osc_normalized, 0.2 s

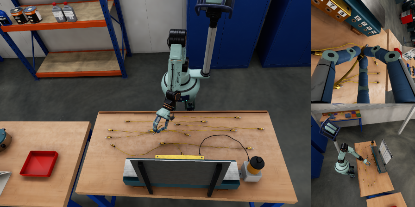R 513 -164 171, 74 -45 -50, -24 -87 43, 9, tips 0 -14 146, 9 4 145, -12 7 146. Base. Camera 1204 -18 1310, -62 -11 -78, -6 99 -10

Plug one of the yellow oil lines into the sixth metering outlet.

[0.032, 0.090, -0.062, -0.005, 0.002, 0.187, 1.00, 0.000, 0.000, 0.000, 0.000, 0.000, 0.000, 0.000, 0.000, 0.000, 0.000, 0.000, 0.000]
